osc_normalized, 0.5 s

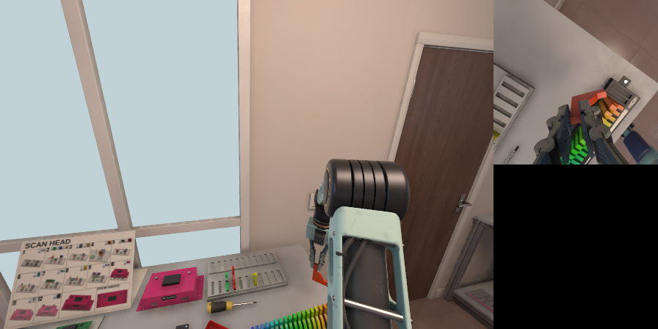R 468 -252 202, 0 -1 -100, -66 -75 0, 13. Base. Camera 12 117 757, 94 -18 -28, -19 -98 0

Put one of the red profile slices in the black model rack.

[-0.220, -0.092, -0.009, 0.005, 0.001, -0.567, 0.88, 0.000, 0.000, 0.000]
